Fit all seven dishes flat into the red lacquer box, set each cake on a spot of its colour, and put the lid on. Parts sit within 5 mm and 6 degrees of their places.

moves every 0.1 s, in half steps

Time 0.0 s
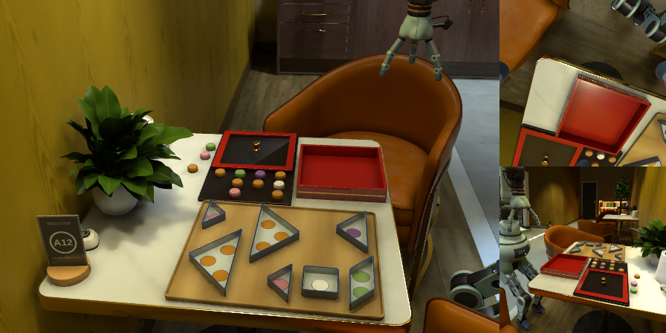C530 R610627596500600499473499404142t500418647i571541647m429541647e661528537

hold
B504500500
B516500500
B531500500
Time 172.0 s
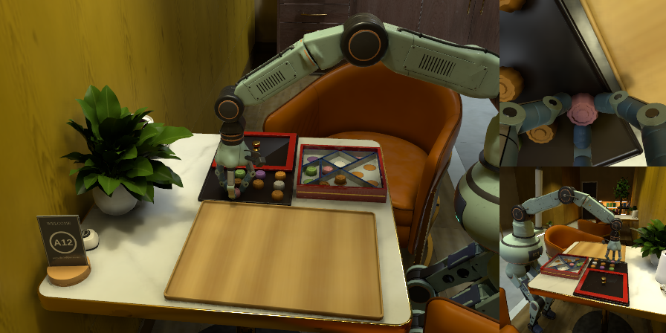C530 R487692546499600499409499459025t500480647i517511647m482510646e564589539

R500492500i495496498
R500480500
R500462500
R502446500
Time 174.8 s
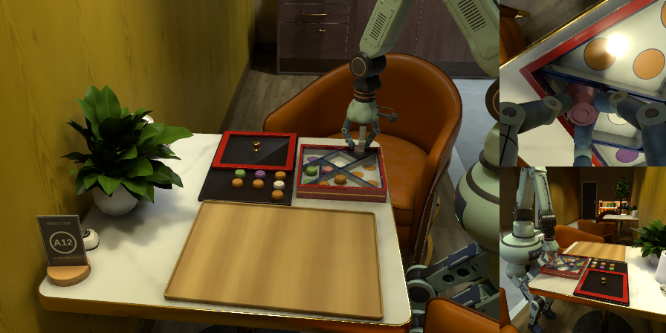C530 R578684589499600499409499459025t500479646i518510647m482510646e605544561

R500502500
hold
hold
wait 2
R498500500
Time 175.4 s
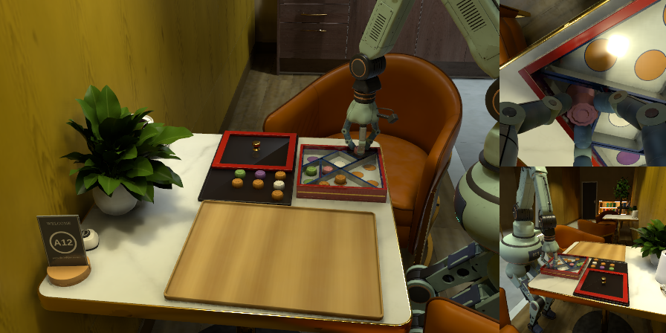C530 R578684589500600499409499459025t500479646i518510647m482510646e605544561

hold
hold
hold
R500502502
R502504502
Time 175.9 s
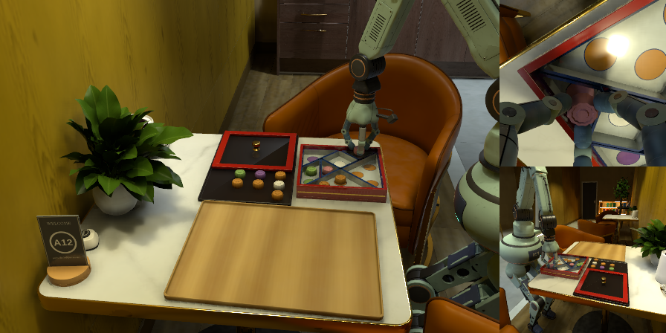C530 R577684589500600499409499459025t500479646i518510647m482510646e604544561

R502506502
R500508502
R500508502
R500506502
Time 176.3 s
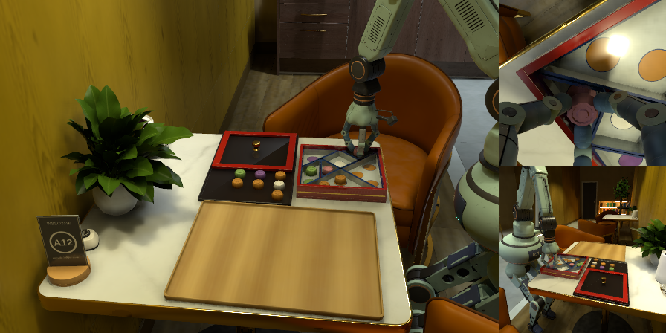C530 R577686590500600499409499459025t500479646i518510647m482510646e603545562

R500504500
hold
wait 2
Rt500502499i497498499m502498499
Rt500501500i499500500m501500500
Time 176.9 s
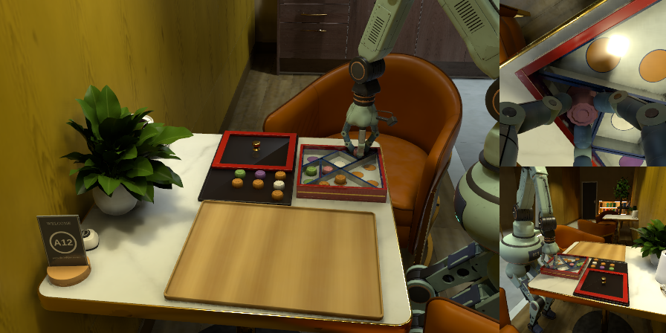C530 R577686590500600499409499459025t500479646i518510647m482510646e603545562

Rt500498500i502501500m498501500
Rt500497500i502501500
Rm498501500
Rt500499500i502501500m499501500
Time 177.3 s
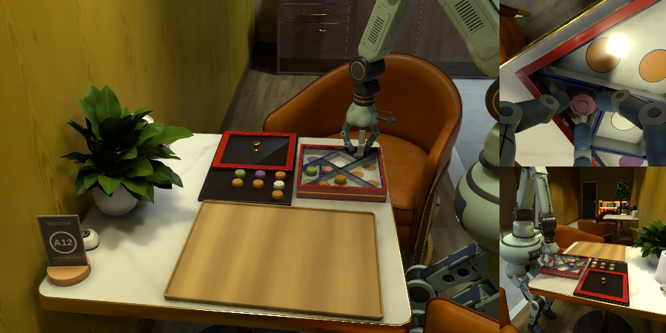C530 R577686590500600499409499459030t500476647i520511647m480511647e603545562

hold
hold
R500488500
R498476500
R483472493
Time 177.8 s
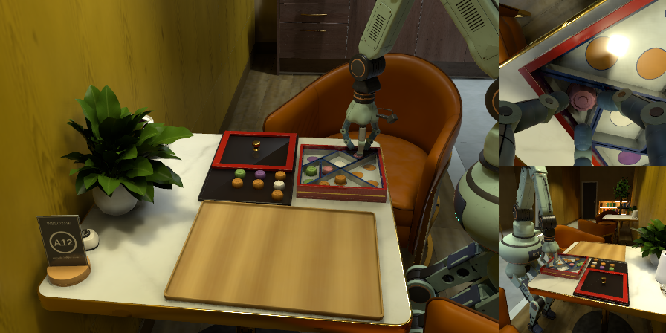C530 R577684590499600499409499459032t500476647i521512647m480512647e605544561

R462474485500498500500
R439486477
R424496472
R418502471
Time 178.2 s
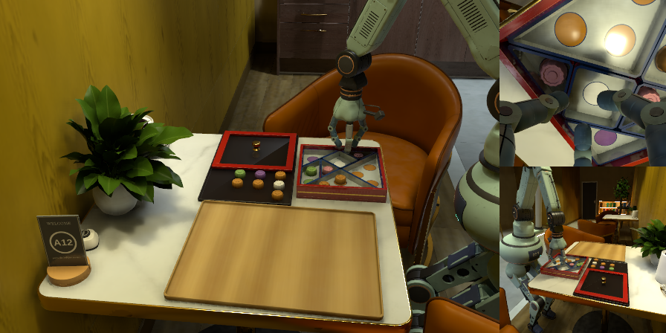C530 R567680586500600500409499458032t500476647i521512647m480512647e602544557

R418502471
R420502470500498500500
R420500468
R422502470
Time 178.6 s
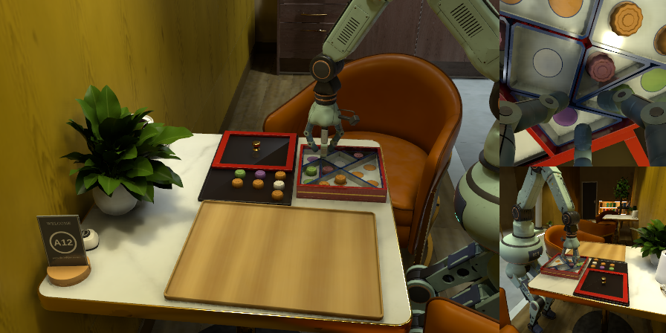C530 R550681580500600500410500457032t500476647i521512647m480512647e594549554

R420502470
R420502472
R420502472500498502500
R416500471
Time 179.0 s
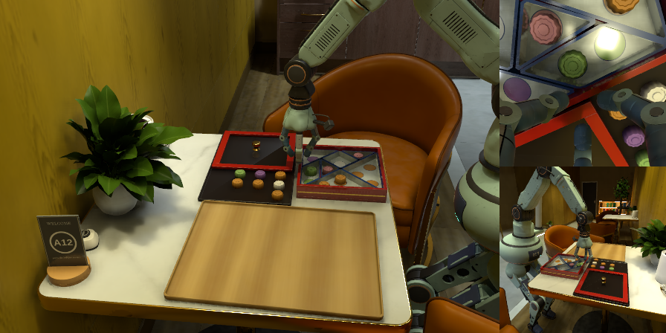C530 R532681573500600500410500457032t500476647i521512647m480512647e586556551

R416500471
R414498469
R416498469
R418498469500498502500
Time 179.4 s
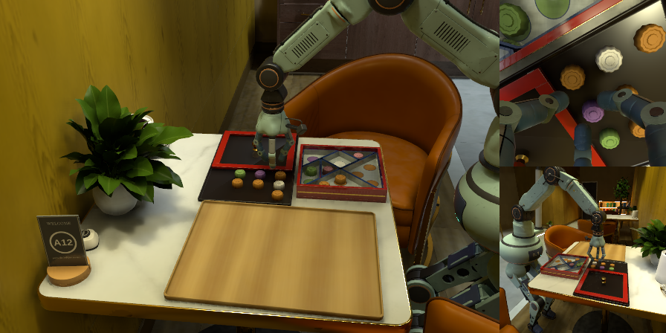C530 R514681566500600500410500456032t500476647i521512647m480512647e578565548

R418500469
R420500470
R422504472
R439518477
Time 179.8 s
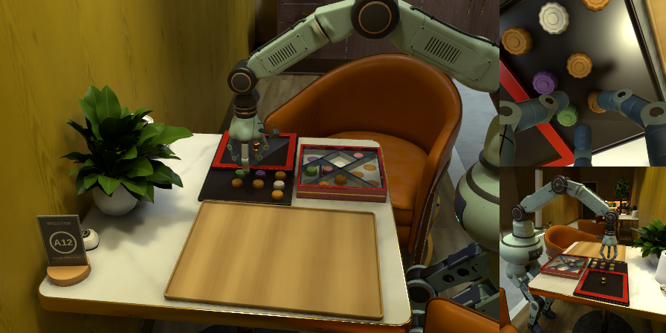C530 R494681559500600500410500456032t500476647i521512647m480512647e569578545

R460532485
R481534493
R496528499
R502516502
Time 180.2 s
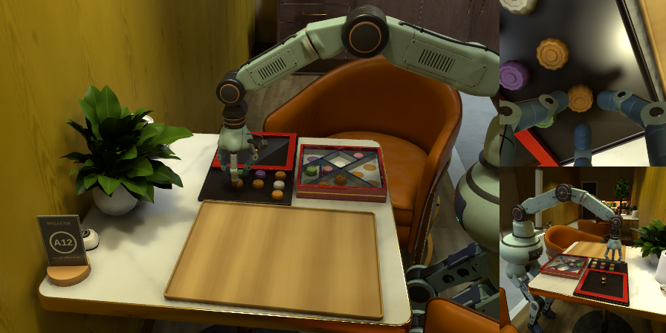C530 R488687557500600500410500456032t500476647i521512647m480512647e565586544

hold
hold
hold
R500504502t500497500i502501499m497501500
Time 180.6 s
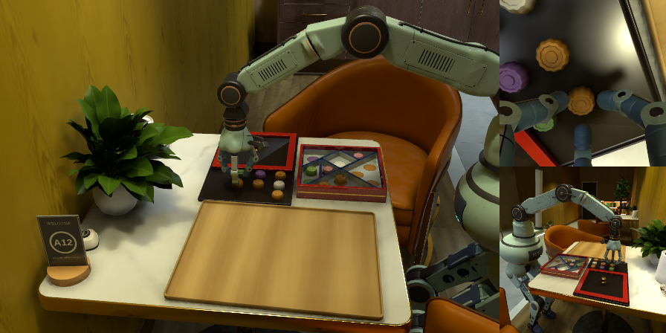C530 R489688557500600500410499456032t500476647i521512647m479512647e565586544

R499510504
R499516506
R499518504m499501500
R500514502
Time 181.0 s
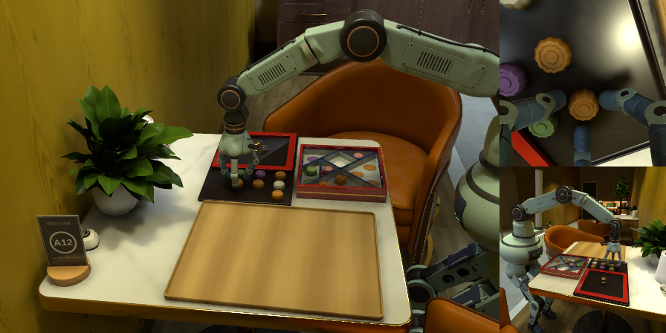C530 R489691558500600500410500456037t500473647i523513646m477513647e565588545

R500510500
R500506500
hold
hold
Rt500505500i496498500m504497500
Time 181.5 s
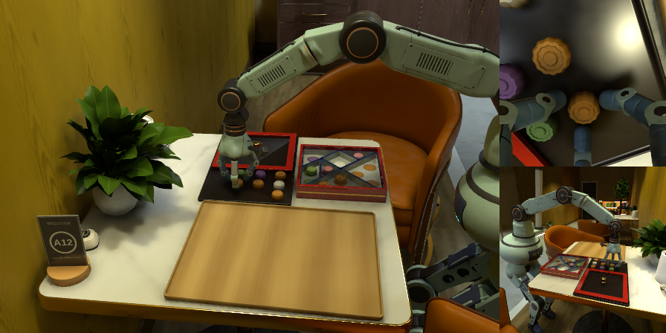C530 R488692558500600500410499456037t500473647i523513646m477513647e564589545

hold
Rt500505500m504497500
Rt500505500i496498500m505498500
Rt500505500i496498500m505498500
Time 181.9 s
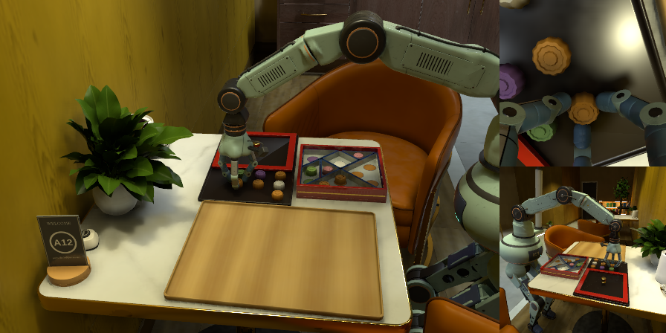C530 R488692558500600500410499456027t500480647i519512647m482511647e564589545

Rt500502499i499499499m502499499
Rt500504498i495496497m506496497
Rt500506497i493495496m507495496
hold
R500498500m507496497
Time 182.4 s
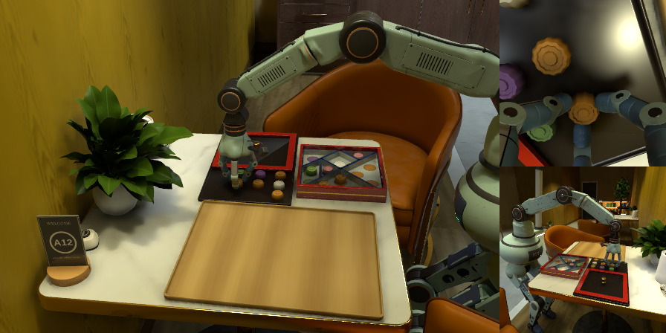C530 R488692558500600500410499456025t500480647i519511646m482510646e564589545

R500486500i494496498
R500472498
R500456498
R508446501500498500500
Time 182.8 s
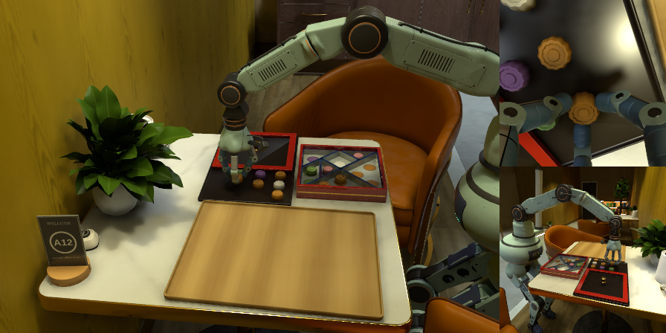C530 R489688558499600500410499456025t500480647i519511646m482510646e566586545

R537456507500494500500
R569472514500490500500
R586488519500488500500
R588496521500488498500
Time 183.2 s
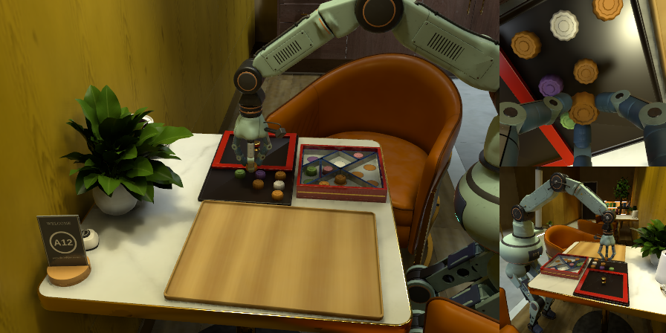C530 R501680560499600500414499450025t500480647i519511646m482510646e573570546

R590500522500486498500
R592500520500486498500
R590500520500488498500
R590500520500488498500
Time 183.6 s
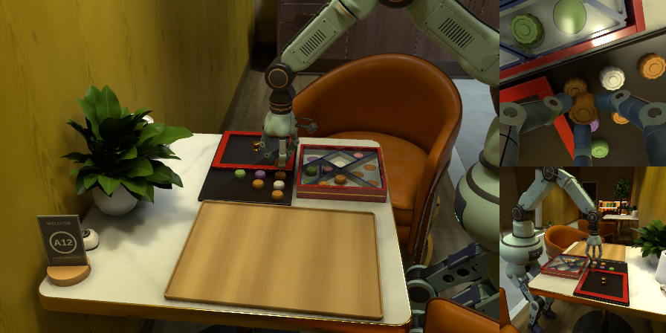C530 R518680564499600500418499442025t500480647i519511646m482510646e583558548

R590500520498488498500
R588500518498488498500
R588500518500486498500
R590498518500486500500
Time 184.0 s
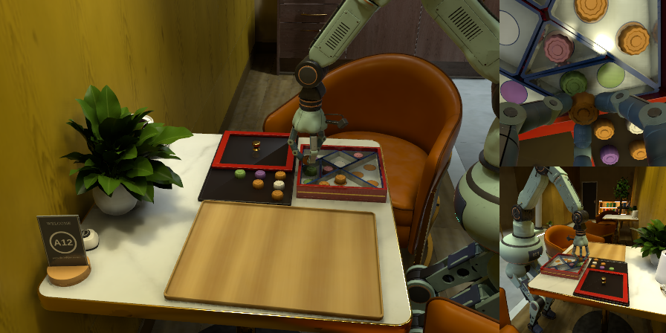C530 R541680569499600499425499434025t500480647i519511646m482510646e591550550

R588498518500488500500
R590500518500488498500
R590498518500488498500
R592498520500486498500
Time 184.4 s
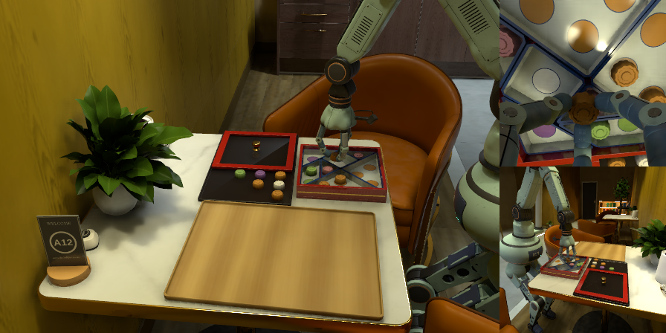C530 R558680572499600499431499428025t500480647i519511646m482510646e600543551

R592500520500486498500
R590502520500488498500
R576506517500490498500
R559514512500492498500
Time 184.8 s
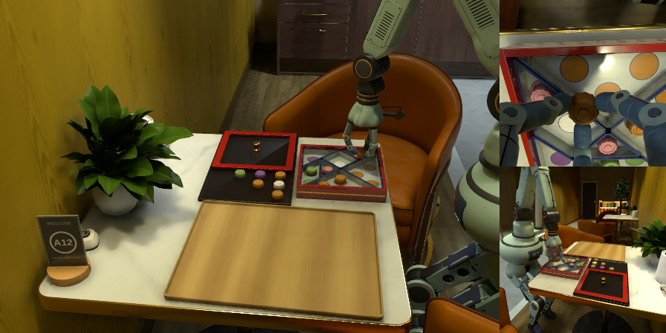C530 R579680577499600499439499421025t500480647i519511646m482510646e608539554

R535522508
R511526504
R502518500
R500506500502498500500
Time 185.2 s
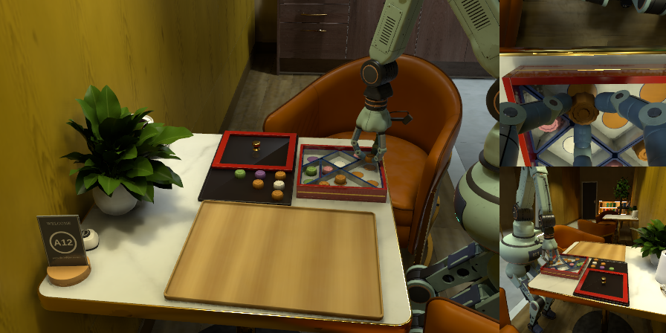C530 R584685578500600499440499420025t500480647i519511646m482510646e606541557

hold
R500500500500500500500
hold
hold
